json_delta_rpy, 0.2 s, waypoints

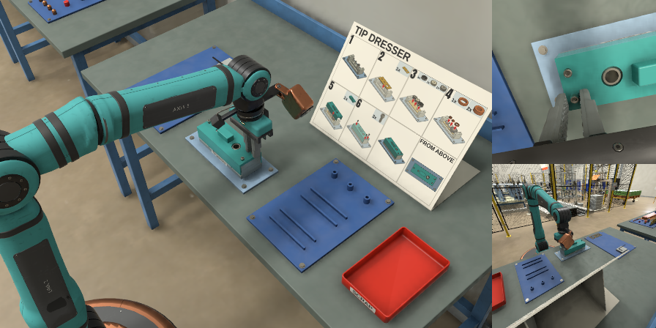R 606 -203 75, -1 0 -100, 35 94 0, 17. Camera -177 -740 1018, 56 40 -72, 52 -85 -7

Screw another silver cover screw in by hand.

{"arm": {"position": {"x": 0.3, "y": 0.1, "z": -0.2}, "rotation": {"roll": -0.3, "pitch": -0.3, "yaw": -8.5}, "grip": 0.00}}
